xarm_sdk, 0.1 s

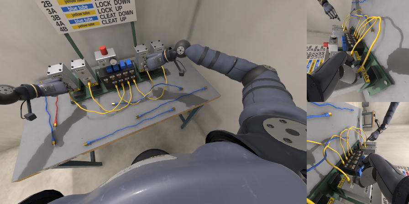R 593 -146 188, 69 16 -71, -23 97 -1, 13, tips 15 27 124, 15 66 125, 6 44 74, -10 40 66, -21 39 59. L 602 329 139, 62 6 -78, -9 100 0, 2, tips 15 -36 123, 16 -59 124, 6 -45 62, -10 -42 56, -22 -42 51. Base. Camera 116 -21 599, 50 -16 -85, -30 -95 0
right.set_servo_cartesian([593.4, -145.6, 188.2, -179.5, 44.9, -166.3])
right.set_gripper_position(113)
right.move_thumb(14.7, 27.3, 124.3)
right.move_index(15.0, 66.3, 125.4)
right.move_middle(5.8, 43.7, 74.4)
right.move_ring(-9.6, 40.3, 65.6)
right.move_little(-21.4, 39.1, 59.4)
left.set_servo_cartesian([601.5, 329.1, 139.2, -180.0, 38.4, -174.9])
left.set_gripper_position(16)
left.move_thumb(15.4, -35.5, 123.1)
left.move_index(15.8, -59.4, 124.1)
left.move_middle(6.1, -45.1, 62.3)
left.move_ring(-10.4, -42.2, 55.9)
left.move_little(-21.7, -41.7, 50.9)
base.move(0.0, 0.0, 0.0)

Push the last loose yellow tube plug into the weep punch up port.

right.set_servo_cartesian([593.3, -145.8, 188.2, -179.5, 44.9, -166.3])
right.set_gripper_position(115)
right.move_thumb(14.7, 27.4, 124.3)
right.move_index(14.8, 66.0, 125.4)
right.move_middle(5.7, 43.8, 74.6)
right.move_ring(-9.7, 40.4, 65.6)
right.move_little(-21.5, 38.6, 59.5)
left.set_servo_cartesian([603.2, 329.5, 140.0, -179.8, 37.6, -174.7])
left.set_gripper_position(0)
left.move_thumb(15.9, -40.9, 121.5)
left.move_index(16.5, -54.0, 122.4)
left.move_middle(6.0, -45.2, 62.3)
left.move_ring(-10.6, -42.5, 55.6)
left.move_little(-21.3, -41.7, 50.9)
base.move(0.2, 0.0, 0.0)
